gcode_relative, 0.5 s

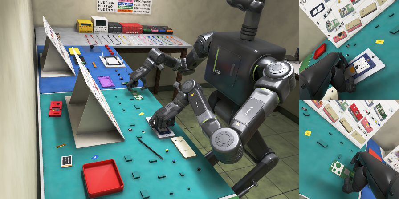R 341 -344 24, 0 0 -100, 100 3 0, 30, tips 16 16 107, 16 78 108, 6 44 74, -10 40 66, -22 39 59. L 348 3 12, 0 0 -100, -100 1 0, 26, tips 16 -19 106, 16 -75 108, 6 -43 74, -10 -40 66, -22 -39 59. Base. Camera 815 792 634, -39 -79 -47, -92 38 12

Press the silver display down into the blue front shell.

T2 G91 G1 X1.0 Y1.3 Z-3.7 A0.0 B-1.1 C0.0 S26.1
